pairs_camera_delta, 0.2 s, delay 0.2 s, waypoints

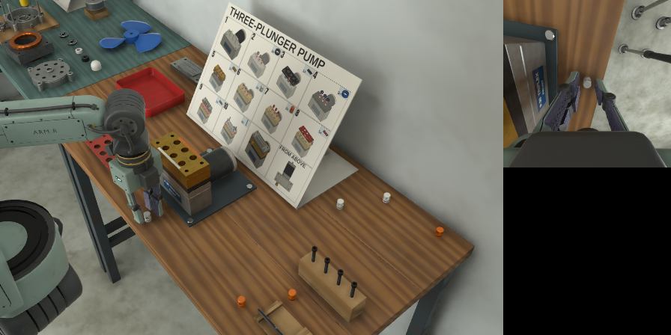R -216 87 1066, 1 73 69, -68 51 -53, 26. Base. Camera 826, -1 -72 -69

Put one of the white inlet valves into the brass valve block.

position x=+1 y=+0 z=-1 grip=-19 | base forward=+0 left=+0 turn_left=+0.0
